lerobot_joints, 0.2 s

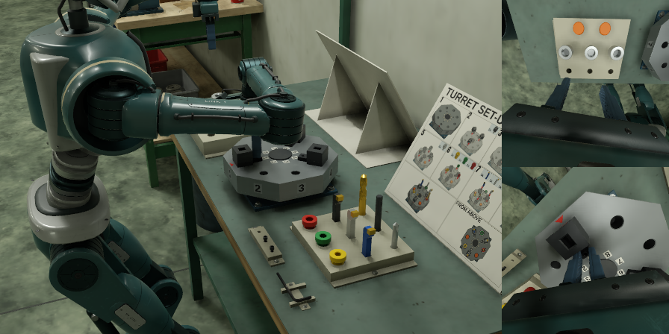R joints 82 18 -90 102 82 -89 -72, 401 -11 104, 0 0 -100, 41 91 0, 14. L joints 103 71 -82 106 100 -108 24, 405 360 282, 0 0 -100, -22 -98 0, 54. Torso joints 406. Base. Camera -49 -1308 798, 28 84 -47, 94 -34 -4
{"right_j1.pos": 82.4, "right_j2.pos": 18.3, "right_j3.pos": -90.3, "right_j4.pos": 101.9, "right_j5.pos": 82.4, "right_j6.pos": -88.7, "right_j7.pos": -72.0, "right_grip.pos": 12, "left_j1.pos": 103.4, "left_j2.pos": 70.9, "left_j3.pos": -82.1, "left_j4.pos": 106.0, "left_j5.pos": 100.2, "left_j6.pos": -108.3, "left_j7.pos": 24.4, "left_grip.pos": 49, "t1.pos": 406.1, "forward.pos": 0.0, "left.pos": 0.0, "turn_left.pos": 0.0}

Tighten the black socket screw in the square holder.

{"right_j1.pos": 83.3, "right_j2.pos": 18.3, "right_j3.pos": -90.9, "right_j4.pos": 101.9, "right_j5.pos": 83.2, "right_j6.pos": -88.3, "right_j7.pos": -65.4, "right_grip.pos": 0, "left_j1.pos": 103.7, "left_j2.pos": 70.8, "left_j3.pos": -81.9, "left_j4.pos": 105.8, "left_j5.pos": 100.4, "left_j6.pos": -108.7, "left_j7.pos": 24.4, "left_grip.pos": 49, "t1.pos": 403.3, "forward.pos": 0.2, "left.pos": 0.1, "turn_left.pos": 0.0}
